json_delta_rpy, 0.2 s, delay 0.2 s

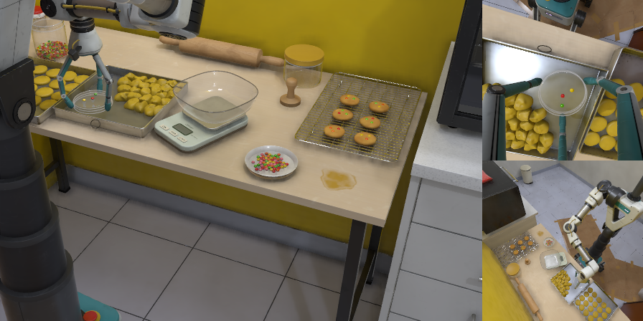R 444 160 782, 0 0 -100, 17 98 0, 98, tips 0 -55 199, 49 28 200, -48 28 199. Base. Camera -647 -821 1608, 73 36 -58, 46 -89 2

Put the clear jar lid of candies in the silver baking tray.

{"arm": {"position": {"x": 0.1, "y": -0.4, "z": -4.2}, "grip": 0.48}}
